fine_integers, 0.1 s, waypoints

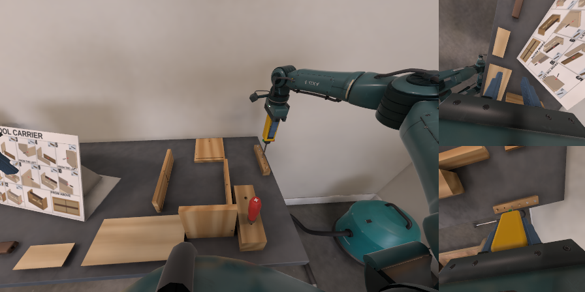R 587 -322 194, 0 1 -100, 99 -15 0, 42. L 416 410 282, -1 0 -100, 100 -4 -1, 40. Base. Head -11 40. Camera 113 -17 552, 75 -15 -64, -20 -98 0
58728,-32162,19427,-23791,-20493,-93,4181,41589,41035,28241,-22668,-21721,104,3971,0,0,0,-1984,6992

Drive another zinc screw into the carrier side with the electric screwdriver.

58728,-32162,19427,-23791,-20498,-98,3200,41485,41012,28159,-22670,-21723,103,3971,-4,2,-1,-1955,6996
